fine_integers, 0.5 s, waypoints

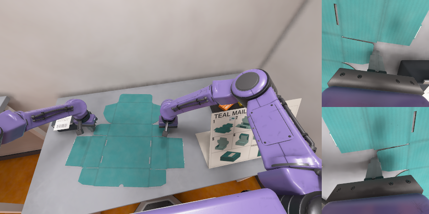R 493 -108 12, 0 -1 -100, 18 98 -1, 0. L 569 312 12, 0 0 -100, 18 98 0, 0. Base. Head -9 53. Camera 124 -12 738, 59 -9 -80, -16 -99 0
49254,-10849,1230,2823,31283,-85,0,56860,31189,1205,2798,31261,10,0,0,0,0,-1571,9241

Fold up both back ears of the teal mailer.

49618,-8612,4800,2751,30805,3853,0,56445,29013,4732,2741,31225,-4055,0,-2,0,10,-1571,9239
